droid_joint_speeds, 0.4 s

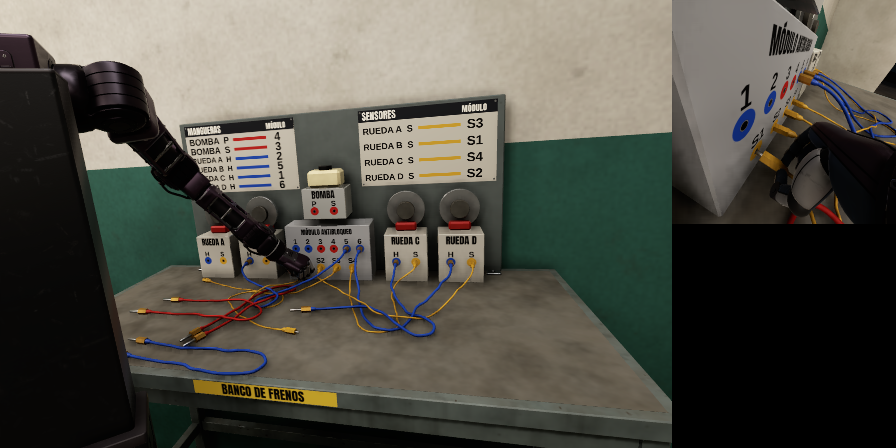R joints 67 14 141 73 20 -4 -60, 329 -554 23, 35 -25 -90, -62 -78 -2, 0, tips 15 30 90, 16 46 91, 6 38 53, -9 36 47, -18 35 43. Torso joints 884. Base. Camera -688 -199 423, 88 -41 -22, -44 -90 -7

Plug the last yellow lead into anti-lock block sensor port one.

[0.00, 0.01, 0.00, -0.03, -0.01, 0.02, 0.00, 1.00, 0.000, 0.000, 0.000, 0.000, 0.000, 0.000, 0.000, 0.000, 0.000, 0.000, 0.000, 0.000, 0.000, 0.000, 0.000, 0.000, 0.000, 0.000, 0.000]
